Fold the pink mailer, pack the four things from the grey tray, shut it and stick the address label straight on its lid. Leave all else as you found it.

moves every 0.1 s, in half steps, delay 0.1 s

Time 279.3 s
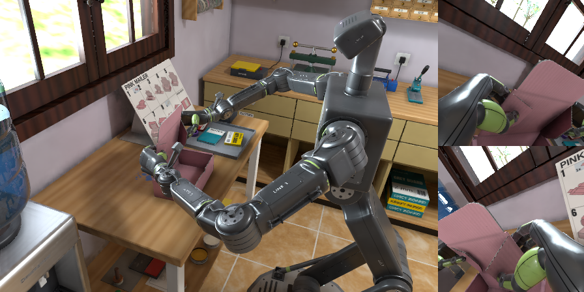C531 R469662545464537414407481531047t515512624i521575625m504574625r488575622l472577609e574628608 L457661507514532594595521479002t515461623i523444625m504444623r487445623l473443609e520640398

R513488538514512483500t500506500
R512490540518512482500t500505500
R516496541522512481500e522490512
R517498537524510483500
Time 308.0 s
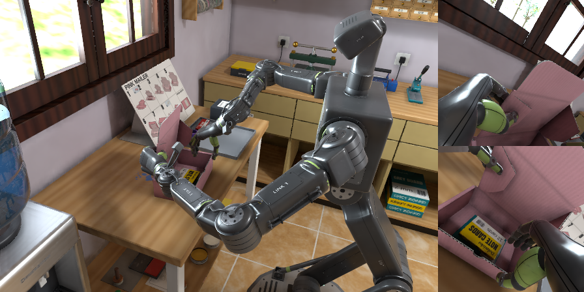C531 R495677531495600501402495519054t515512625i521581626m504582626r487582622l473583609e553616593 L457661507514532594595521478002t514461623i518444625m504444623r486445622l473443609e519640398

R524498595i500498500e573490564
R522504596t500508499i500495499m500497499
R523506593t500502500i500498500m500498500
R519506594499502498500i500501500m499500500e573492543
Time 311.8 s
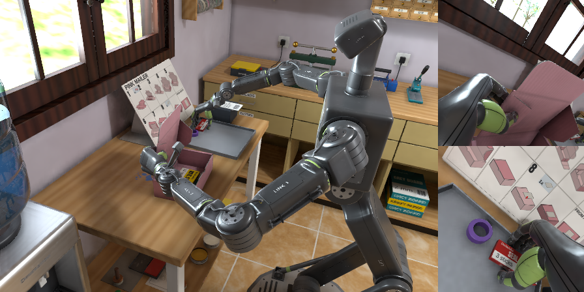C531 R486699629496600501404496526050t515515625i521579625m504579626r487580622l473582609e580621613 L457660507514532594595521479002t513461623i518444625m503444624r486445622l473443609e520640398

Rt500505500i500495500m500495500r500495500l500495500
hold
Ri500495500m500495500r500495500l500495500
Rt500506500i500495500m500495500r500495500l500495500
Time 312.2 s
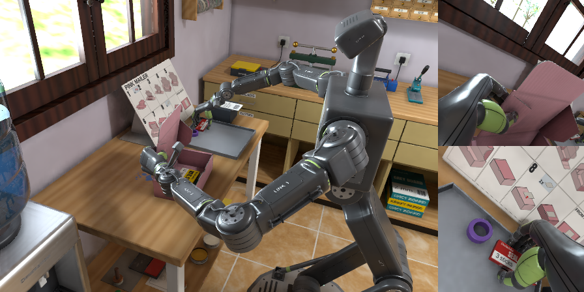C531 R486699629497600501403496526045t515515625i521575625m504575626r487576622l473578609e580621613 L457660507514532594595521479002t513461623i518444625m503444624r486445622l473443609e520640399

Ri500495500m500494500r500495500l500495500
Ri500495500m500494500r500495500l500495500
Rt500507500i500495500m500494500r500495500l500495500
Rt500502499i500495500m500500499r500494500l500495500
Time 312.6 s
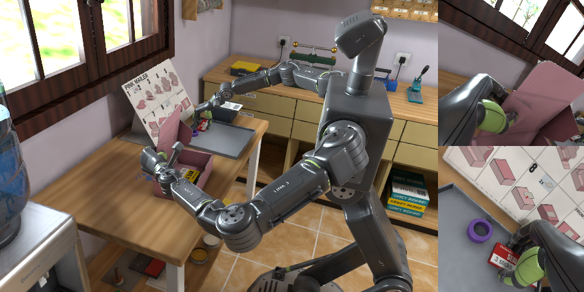C531 R486699629497600501403496526038t515516625i521569625m504569626r487570622l473571609e580621613 L457660507514532594595521478002t513461623i518444625m503444624r486445622l473443609e520640399

Rt500504499i500499500m500499499r500494500l500494500
Rt501510498i500498499m500498499r500498499
Rt501515498i500496499m500496499r500498499
Rt501516498
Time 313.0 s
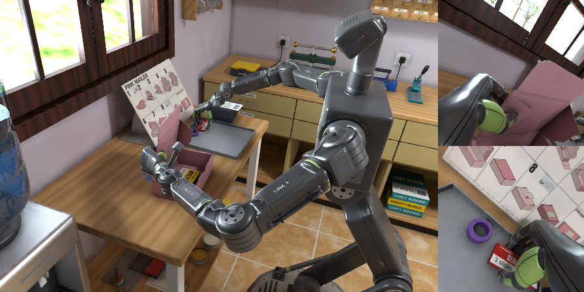C531 R486699629497600501403496526037t515516624i521568625m504568625r487567622l473565609e580622613 L457660507514532594595521479002t513461623i518444625m503444624r486445622l473443609e520640399

Ri500495499r501498500
R501500498
R501492498
R504478499m500496499r500497499
R506462498e510476507
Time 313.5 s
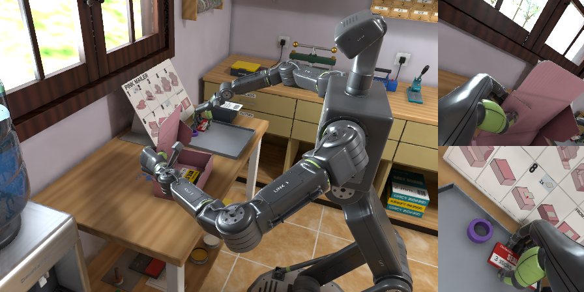C531 R486699629497600501403496526036t516517625i521568626m504568625r488568622l473565609e580621613 L457660507514532594595521479002t513461623i518444625m503444624r486445622l473443609e520640399

R506462498
hold
hold
R501498498
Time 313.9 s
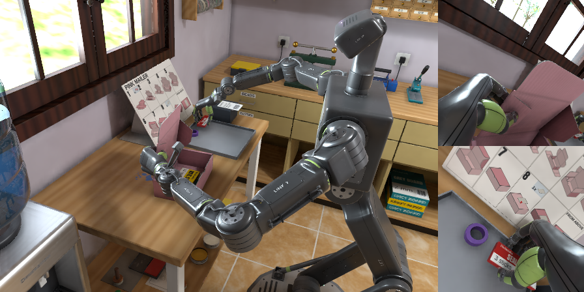C531 R487693629496600502404496526035t516518625i521568626m504568625r487567622l473565609e583618615 L457660507514532594595521479002t513461623i518444625m503444624r486445622l473443609e520640398

Rt498514498
hold
R504490491
R507480473
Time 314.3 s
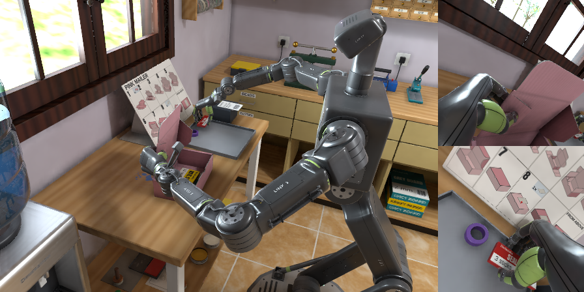C531 R487693628496600501404496526035t515518625i521568626m504568625r487567622l473565609e583618615 L457660507514532594595521479002t513461623i518444625m503444624r486445622l473443609e520640398

R513466450
R517454430
R518452420
R518458413
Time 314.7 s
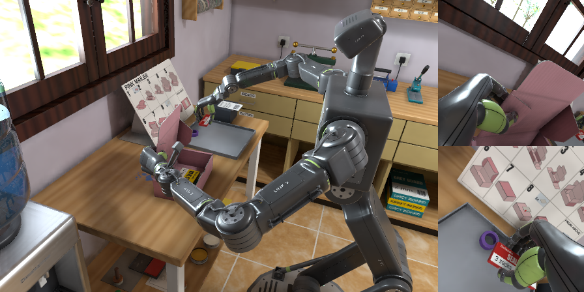C531 R490685617496600502404496526035t515518625i521568626m504568625r487568622l473565609e587614616 L457660507514532594595521479002t513461623i518444625m503444624r486445622l473443609e520640398

R518468411
R517476410499498498500e496488499
R521482406
R524484403500496500500
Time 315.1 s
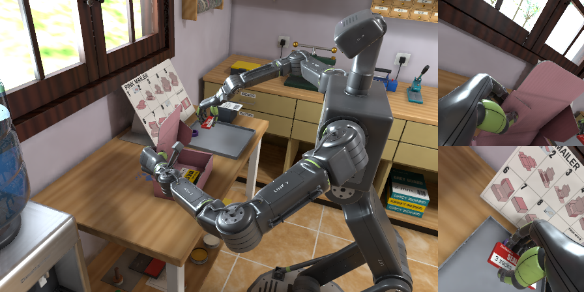C531 R494679598496600502403496526035t515518625i521568626m504568625r487568622l473565609e589611617 L457660507514532594595521479002t513461623i518444625m503444624r486445622l473443609e520640398

R525486401
R523486400499496498500e472496491
R519488401
R514490404500496500500
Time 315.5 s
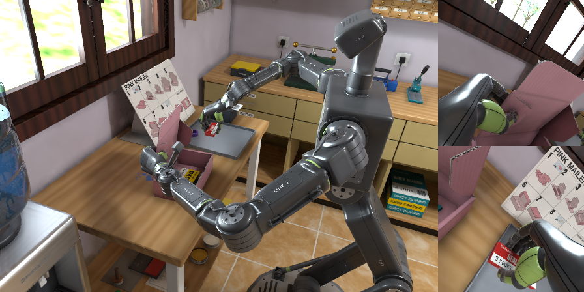C531 R498676577496600502403496523035t515518625i521568626m504568625r487568622l473565609e585611616 L457660507514532594595521479002t513461623i518444625m503444624r486445622l473443609e520640399

R507492404e447500476
R500494406
R491494407499498498500
R485498406e425504451
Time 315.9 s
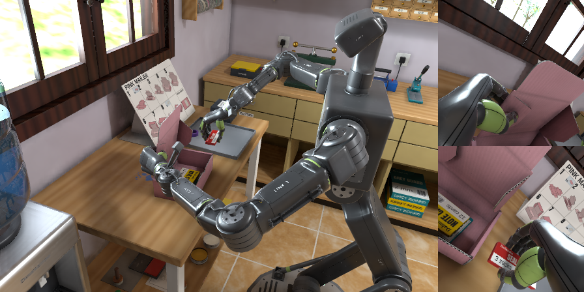C531 R499675556496600502403496522035t515518625i521568626m504568625r487568622l473565609e574611611 L457660507514532594595521479002t513461623i518444625m503444624r486445622l473443609e520640399

R479500406500500500500
R474500405
R473500408e430506431
R477502413500502500500
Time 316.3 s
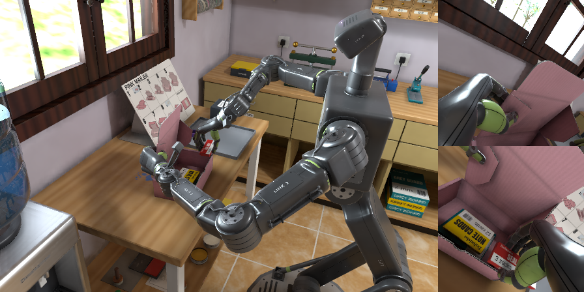C531 R494675536497600502402496522035t515518625i521568626m504568625r487568622l473565609e558613599 L457660507514532594595521478002t513461623i518444625m503444624r486445622l473443609e520640399

R474502424
R464502435498504501500e454506434
R454504449499504502500
R447506461501504502500
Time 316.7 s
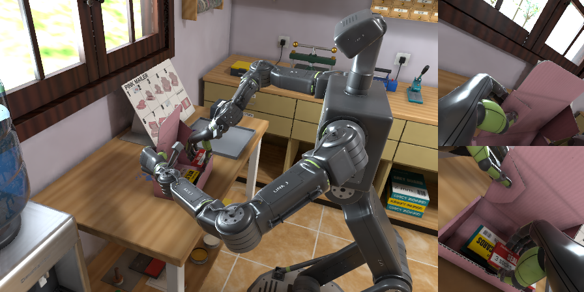C531 R487677520497600501403497524035t515518625i521568626m504568625r487568622l473565609e546614584 L457660507514532594595521478002t513461623i518444625m503444624r486445622l473443609e520640399

R451512475500504500500
R461526488500504500500
R477538498499504502500
R488542503
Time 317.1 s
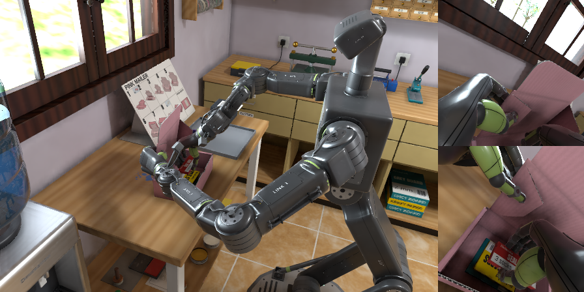C531 R477681515497600502404497527035t515518625i521568626m504568625r487568622l473565609e541617574 L457660507514532594595521478002t513461623i518444625m503444624r486445622l473443609e519640399

R497538505
R501528504e498510492
R502516501
R501504502500502500500
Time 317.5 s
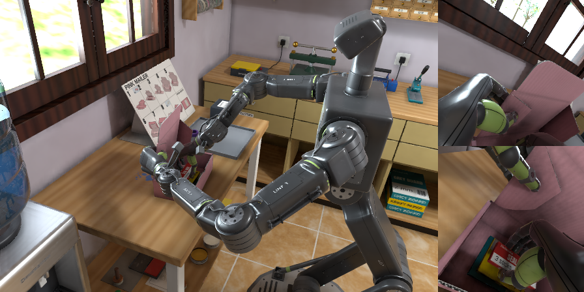C531 R476689515496600501404496527035t515518625i521568626m504568625r487568622l473565609e541622572 L457660507514532594595521478002t513461623i518444625m503444624r486445622l473443609e520640398

hold
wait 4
R503498503
Rt498513498i499494498m501495498
hold
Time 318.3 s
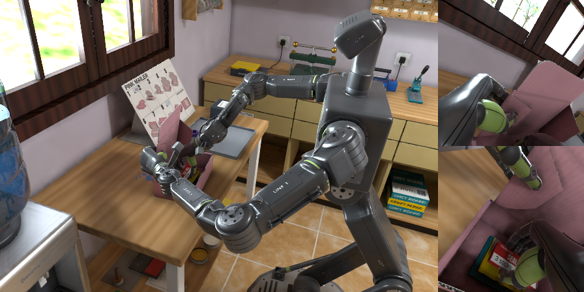C531 R476689516497600501404496528035t515518625i521568626m504568625r487568622l473565609e540622572 L457660507514532594595521478002t513461623i518444625m503444624r486445622l473443609e520640398

hold
R501496502
R501498502
R502504501
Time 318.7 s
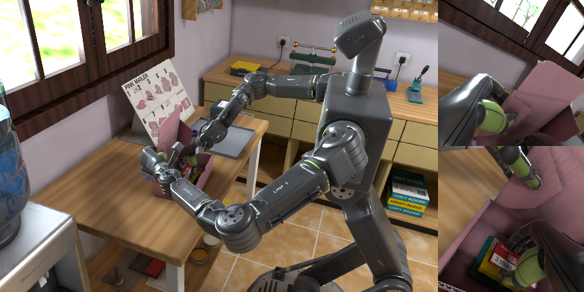C531 R476689516497600501404496528035t514517625i520568625m505568625r487568622l473565609e541622572 L457660507514532594595521478002t513461623i518444625m503444624r486445622l473443609e520640398

R502510501
R502510501
R502508501
R502504501t500514498i500495499
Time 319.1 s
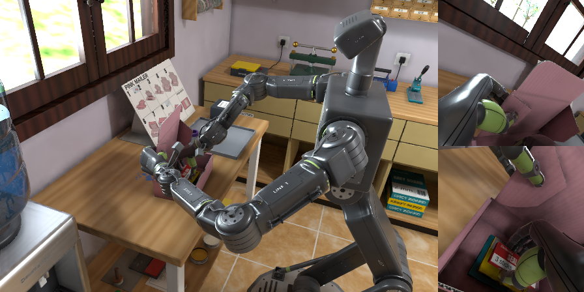C531 R476691516496600501404496528035t514517625i520568625m505568625r487568622l473565609e541623572 L457660507514532594595521478002t513461623i518444625m503444624r486445622l473443609e520640398

hold
hold
Rt500510499i500496500m500496499r500498499
Rt500503500i500499500m500499500r500499500
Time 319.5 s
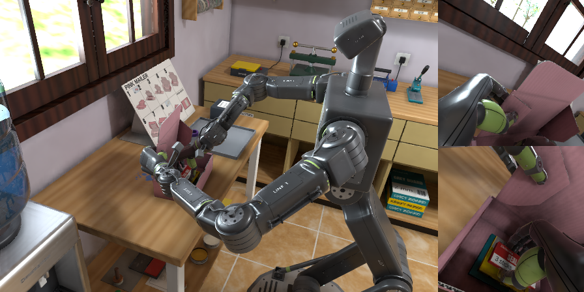C531 R476692516497600501404496528035t514517625i521568625m505568625r487567622l473565609e541623572 L457660507514532594595521478002t513461623i518444625m503444624r486445622l473443609e520640398

Rt500499500i500501500m500501500r500501500l500501500
Rt500497500i500503500m500503500r500504500l500504500
Rt500495500i500505500m500505500r500506500l500506500
Rt500492499i500512500m500512500r500514500l500516500
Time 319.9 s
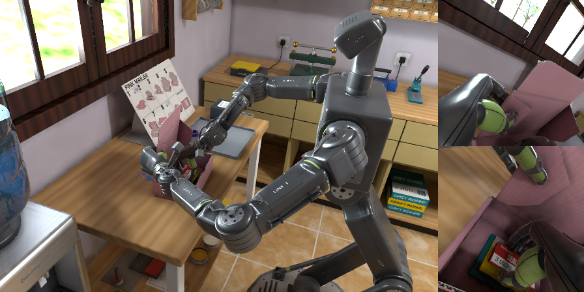C531 R476692516497600501404496528039t515515625i521570625m505570625r487569622l473566609e541623572 L457660507514532594595521478002t513461623i518444625m503444624r486445622l473443609e520640398

Rt500497500i500510500r500511500l500515500
hold
Rt500502500
Rt500502500
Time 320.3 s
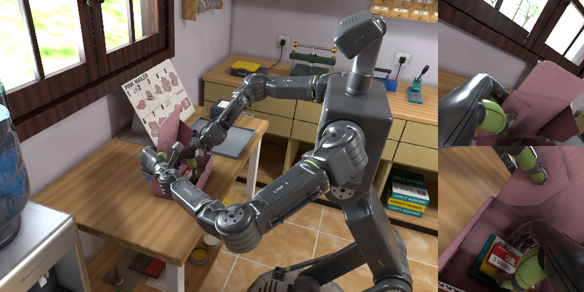C531 R476692516497600501404496528056t515510625i521581626m505581625r487582622l473583609e541623572 L457660507514532594595521478002t513461623i518444625m503444624r486445622l473443609e520640398

R502494501
R502470501500498500500m499500500
R507442502
R523436506500498500500
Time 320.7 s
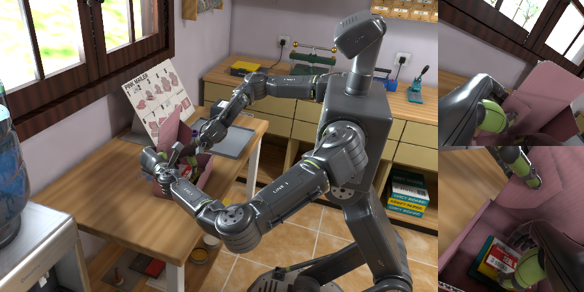C531 R476688516497600501404496528054t515512625i521581625m504581625r487582622l473583609e541622572 L457660507514532594595521478002t513461623i518444625m503444624r486445622l473443609e520640398

R539446512500496500500 Lt499474488m501507496r501504498
R553462524e519472542
R557476531
R538488522
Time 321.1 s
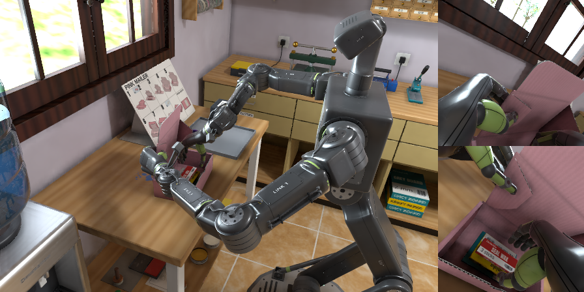C531 R484678519496600501403496526054t515512625i521581625m504581625r487582622l473583609e543616580 L457660507514532594595521478002t513461623i518444625m503444623r486445622l473443609e519640398

hold
hold
hold
R502498501
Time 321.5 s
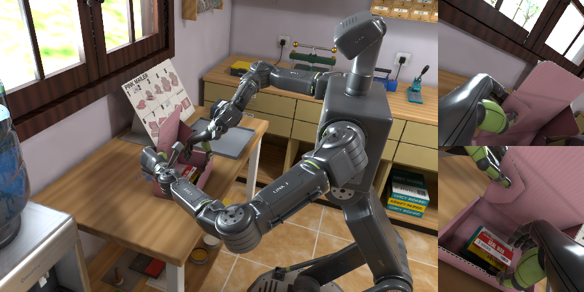C531 R487677521496600501403496526054t515512625i521581625m504581625r487582622l473583609e545615583 L457660507514532594595521478002t513461623i518444625m503444623r486445622l473443609e519640398

hold
R510498512500502500500
R522498527500506500500
R535498550500512500500
R540496574500516500500e541494555
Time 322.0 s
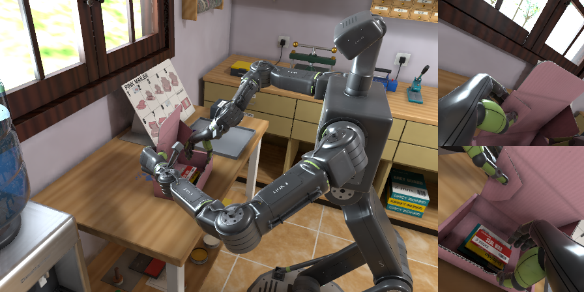C531 R489677524497600502404496528054t515512625i521581625m504581625r487582622l473583609e547615585 L457660507514532594595521478002t513461623i518444625m503444623r486445622l473443609e519640398

R537494591500520500500
R529498598500524500500
R519504601499526498500e551494552
R509500604499526498500
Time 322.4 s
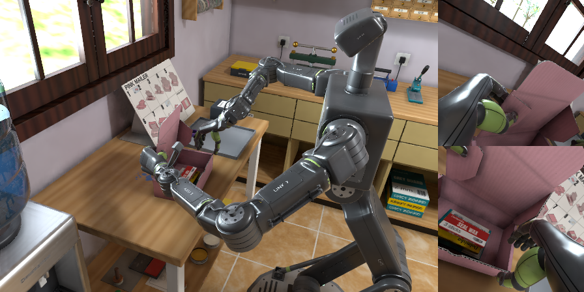C531 R497677542497600502409496542054t515512625i521581625m504581625r487582622l473583609e557614598 L457660507514532594595521479002t513461623i518444625m503444623r486445622l473443609e520640399

R503500601499526498500
R498500594499528498500
R494506587499530498500
R488508581499532498500e515500510
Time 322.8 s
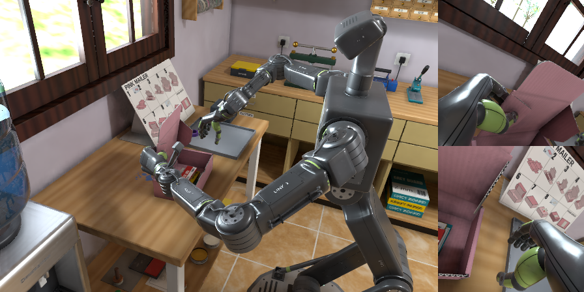C531 R498677563498600501419498559054t515512625i521581625m504581625r487582622l473583609e567613606 L457660507514532594595521478002t513461623i518444625m503444623r486445622l473443609e519640398

R483508576500534500500
R478508573500534500500
R475512572500532500500
R469510574500534500500
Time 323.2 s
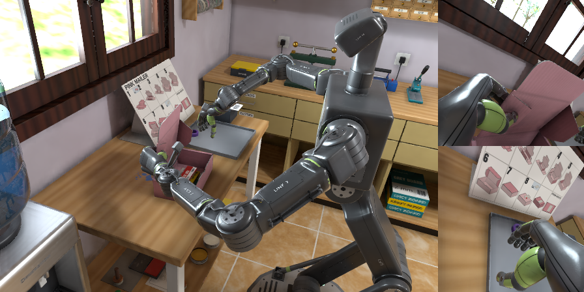C531 R493680582500600501439499579054t515512625i521581625m504581625r487582622l473583609e569615607 L457660507514532594595521479002t513461623i518444625m503444623r486445622l473443609e520640399

R466512575500534500500e477504484
R463516573500532500500
R461520574500532500500
R459528574500532500500
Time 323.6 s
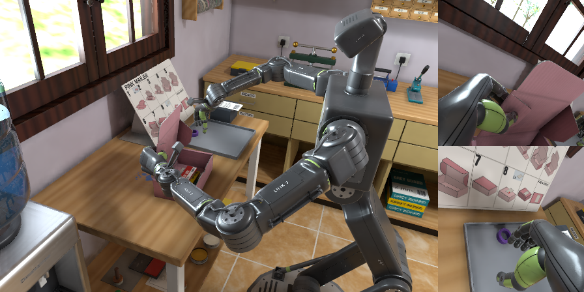C531 R486683596500600500457500590054t515512625i521581625m504581625r487582622l473583609e565616605 L457660507514532594595521479002t513461623i518444625m503444623r486445622l473443609e520640399

R463532567502530499500
R471530550502522501500
R482520530501514502500
R493508512
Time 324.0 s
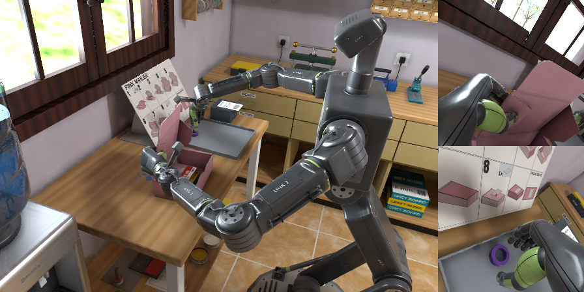C531 R478689610501600500477500597054t515512625i521581625m504581625r487582622l473583609e558621597 L457660507514532594595521478002t513461623i518444625m503444623r486445622l473443609e520640399

hold
Lt501474487r501504499
hold
hold
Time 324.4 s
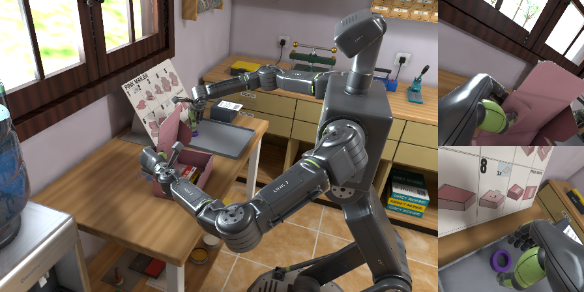C531 R477691612501600500480500598054t515512625i521581625m504581625r487582622l473583609e556622596 L457660507514532594595521478002t513460623i518444625m503444623r487445622l473443609e520640398

hold
R501498498
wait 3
R504514499
R504532501
R504536501
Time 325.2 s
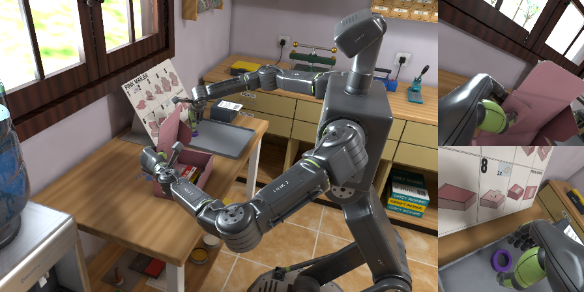C531 R477692612500600500480500598054t515512625i521581625m504581625r487582622l473583609e556622596 L457660507514532594595521478002t513460623i518444625m503444623r487445622l473443609e520640398

R502530501
R502518499
R502510499
R502502499
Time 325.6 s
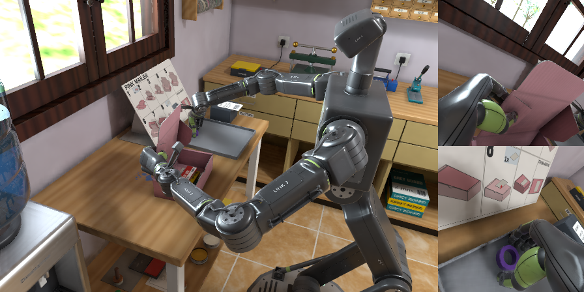C531 R477699612501600500480500598054t515512625i521581625m504581625r487582622l473583609e556626594 L457660507514532594595521478002t513460623i518444625m503444623r487445622l473443609e520640398

R502500499
hold
Rm501500500
Rt500505500i500495500m501495500r500495500l500495500
Rm500495500
R502500499500500500500m500495500r500495500l500495500
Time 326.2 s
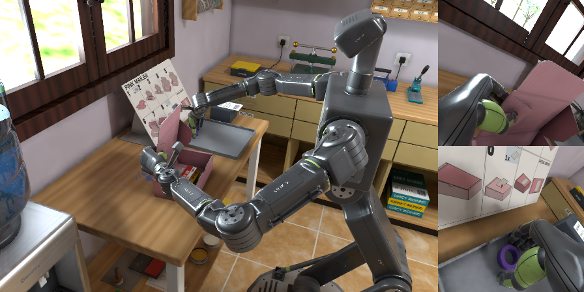C531 R477699612500600500480500598052t515513625i521580625m504580625r487581622l473582609e556626594 L457660507514532594595521478002t513460623i518444625m503444623r487445622l473443609e520640399

Rt500504500i500495500m500495500r500494500l500495500
Rt500505500i500495500m500495500r500494500l500495500
Ri500495500m500495500r500494500l500495500
Rt500500499i500494500m500501500r500494500l500495500
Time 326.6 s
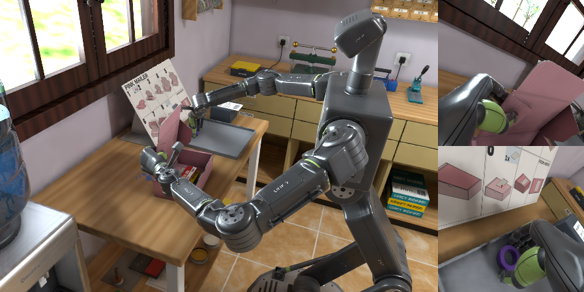C531 R477699612500600500480500598042t515517625i521575626m504574625r487573622l473575609e556626594 L457660507514532594595521478002t513460623i518444625m503444623r487445622l473443609e520640399

Rt500503500i500499500m500499500r500496500
Rt501508499i500497499m500498499
Rt501513498i500495499m500496499
R502492499t501514498i500494499
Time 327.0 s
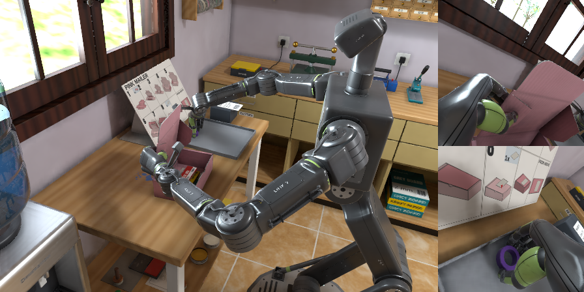C531 R477699612500600501480500598041t515517625i521574626m504573626r487567622l473570609e556626594 L457660507514532594595521478002t513460623i518444625m503444623r487445622l473443609e520640399

R504484499i500493499m500496499
R502470499i500492499m500495499l499499500e500480506
R503460497500498500500
R510452483500490500500
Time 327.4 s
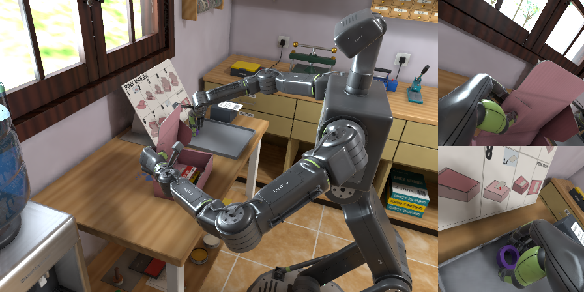C531 R477696612500600500480500598039t515519625i521574626m504573625r487567622l473570609e556624595 L457660507514532594595521478002t513460623i518444625m503444623r487445622l473443609e520640398

R521450465500482500500
R535450440500478500500
R543456419500476500500
R544468416500474500500e525478522
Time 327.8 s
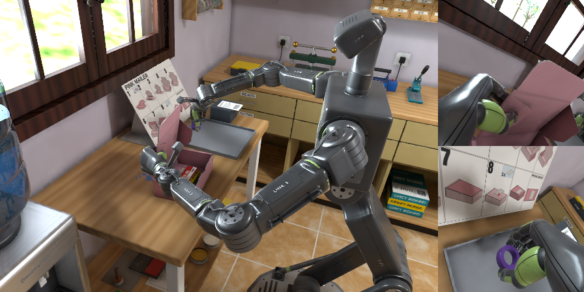C531 R481686604500600501469499595039t515519625i521574626m504573626r487567622l472569609e562618602 L457660507514532594595521478002t513460623i518444625m503444623r487445622l473443609e520640398

R540476424500474500500 Lm501506497r501505498
R534482432499472498500
R535486434499470498500
R533484436500468500500
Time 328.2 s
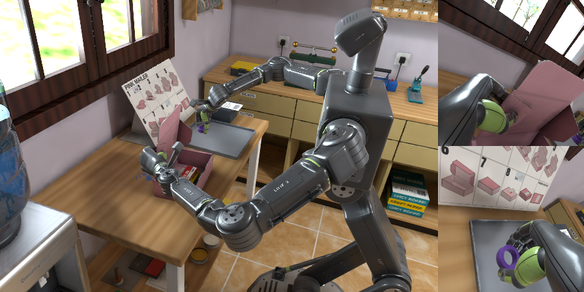C531 R490681588500600501451499587039t515519625i521574626m504573626r487567622l472569609e566615606 L457660507514532594595521479002t513460623i518444625m504444623r487445622l473443609e520640399

R531484437500468500500
R527486436500470500500e503490503
R523488435500470500500
R518490434500470500500
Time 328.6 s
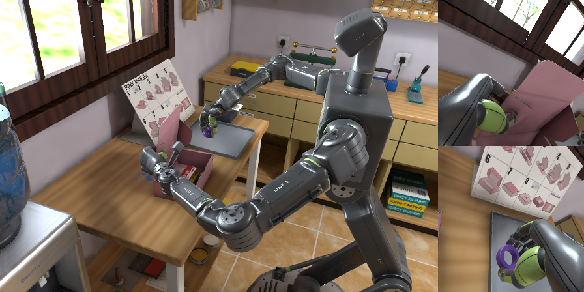C531 R497678574499600502432498573039t515519625i521574626m504573626r487567622l472569609e569613607 L457660507514532594595521479002t513460623i518444625m504444623r487445622l473443609e520640399

R514492433500470500500
R505494430500470500500e480494487
R496496428500472500500
R487498420498478501500
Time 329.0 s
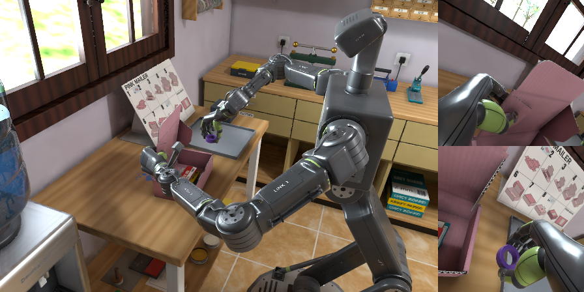C531 R499676560498600502417498556039t515519625i521574626m504573626r487567622l472569609e566613606 L457661507514532594595521479002t513460623i518444625m504444623r487445622l473443609e520640399

R482498411498482501500
R479500408500484500500e443502446
R479502408500484500500
R480504416500484500500
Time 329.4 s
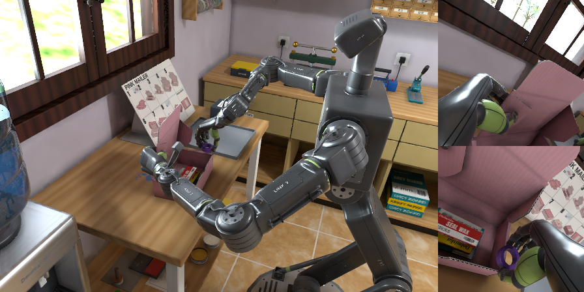C531 R495676541498600501410498543039t515519625i521573626m504573626r487567622l472569609e555613596 L457661507514532594595521478002t513460623i518444625m504444623r487445622l473443609e520640399

R479502429500486500500
R469502443498488501500e468502453
R455502453498492499500
R453504468498494499500
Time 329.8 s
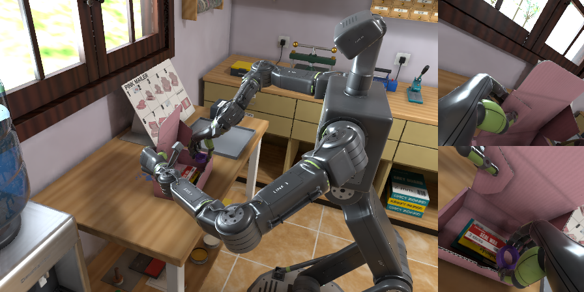C531 R490677525499600501406498533039t515519625i521573626m504573626r487567622l472569609e547615585 L457661507514532594595521478002t513460623i518444625m504444623r487445622l473443609e520640399

R459510481499494498500
R467516493500494500500
R477524498
R487526504499498502500
